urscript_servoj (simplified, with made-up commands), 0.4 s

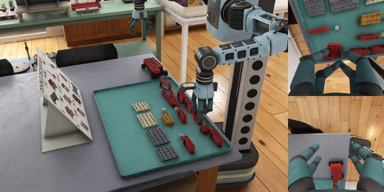R joints 66 61 -60 107 -99 101 30, 459 -281 921, 0 0 -100, -98 -21 0, 80, tips 19 -48 131, 19 48 131, -19 48 131, -19 -48 131. L joints 85 111 -93 110 -91 81 -88, 298 538 878, 0 1 -100, 5 -100 -1, 18, tips 19 14 130, 19 -21 131, -19 6 126, -19 9 133. Torso joints 652. Base. Camera 574 1417 1510, -6 -85 -52, -100 9 -3
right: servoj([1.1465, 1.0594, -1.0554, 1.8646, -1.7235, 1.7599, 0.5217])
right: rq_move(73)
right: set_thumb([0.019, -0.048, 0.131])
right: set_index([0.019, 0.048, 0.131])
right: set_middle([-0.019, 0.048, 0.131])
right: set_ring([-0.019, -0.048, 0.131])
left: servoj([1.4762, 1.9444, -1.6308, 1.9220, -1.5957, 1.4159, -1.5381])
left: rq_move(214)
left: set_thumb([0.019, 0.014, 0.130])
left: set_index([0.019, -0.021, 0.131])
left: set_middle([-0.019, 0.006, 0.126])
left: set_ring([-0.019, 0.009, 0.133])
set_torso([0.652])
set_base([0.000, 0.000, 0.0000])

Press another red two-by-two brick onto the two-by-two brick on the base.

right: servoj([1.1481, 1.0601, -1.0541, 1.8657, -1.7218, 1.7615, 0.5222])
right: rq_move(72)
right: set_index([0.019, 0.049, 0.131])
right: set_middle([-0.019, 0.049, 0.131])
right: set_ring([-0.019, -0.049, 0.131])
left: servoj([1.4586, 1.8311, -1.6070, 2.2034, -1.6315, 1.4322, -1.4686])
left: rq_move(248)
left: set_thumb([0.019, -0.008, 0.119])
left: set_index([0.019, 0.015, 0.113])
left: set_middle([-0.019, 0.029, 0.108])
left: set_ring([-0.019, -0.027, 0.108])
set_torso([0.651])
set_base([0.000, 0.000, 0.0001])
